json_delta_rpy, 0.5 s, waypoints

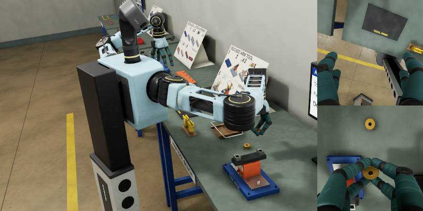R 387 -332 128, -2 0 -100, 95 -31 -1, 0, tips 19 -4 129, 19 9 129, -19 8 129, -19 -7 130. L 387 329 278, -1 0 -100, 0 -100 0, 112, tips 19 66 131, 19 -66 131, -19 -66 131, -19 66 131. Base. Camera -511 -1199 807, 44 80 -40, 84 -52 -12

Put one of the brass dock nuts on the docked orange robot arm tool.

{"right": {"position": {"x": -8.5, "y": -2.4, "z": 3.3}, "rotation": {"roll": 0.1, "pitch": -0.7, "yaw": 0.4}, "thumb": {"thumb_x": -0.7, "thumb_y": 6.6, "thumb_z": -3.2}, "index": {"index_x": 0.0, "index_y": -11.5, "index_z": -5.9}, "middle": {"middle_x": 0.0, "middle_y": -11.3, "middle_z": -6.0}, "ring": {"ring_x": 0.0, "ring_y": 12.6, "ring_z": -6.6}}, "left": {"position": {"x": -9.9, "y": -2.2, "z": 4.1}, "rotation": {"roll": 0.1, "pitch": -0.5, "yaw": 0.0}}, "base": {"forward": -96.3, "left": -14.1, "turn_left": -0.3}}
